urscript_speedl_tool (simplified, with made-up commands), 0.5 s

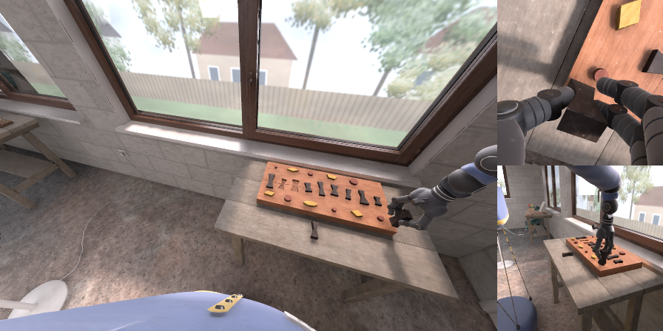R 651 670 346, -15 99 3, -9 -4 99, 21, tips 0 -18 174, 15 29 178, -15 22 176. Base. Camera 793, 0 71 71, 100 1 0

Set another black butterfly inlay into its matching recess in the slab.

speedl(in_tool([-0.011, -0.020, -0.008, -0.31, 1.22, -0.20]), a=5)
rq_move(245)
set_thumb([0.000, 0.000, 0.000])
set_index([0.000, 0.000, 0.000])
set_middle([0.000, 0.000, 0.000])
set_base([0.000, 0.000, 0.003])
